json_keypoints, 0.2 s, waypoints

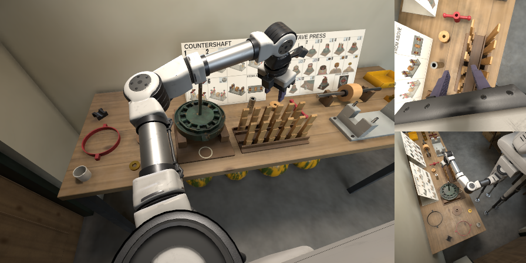R 659 -429 1038, 12 -38 -92, -95 -32 1, 50. Base. Camera 245 -20 1418, 63 -17 -76, -26 -96 0
{"arm": {"points": [645.3, -383.1, 1148.2, 692.6, -417.7, 1037.8, 625.9, -440.1, 1038.6]}, "base": [0.0, 0.0, 0.000]}

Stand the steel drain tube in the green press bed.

{"arm": {"points": [686.4, -387.4, 1120.0, 746.4, -413.9, 1013.6, 688.4, -453.8, 1014.1]}}
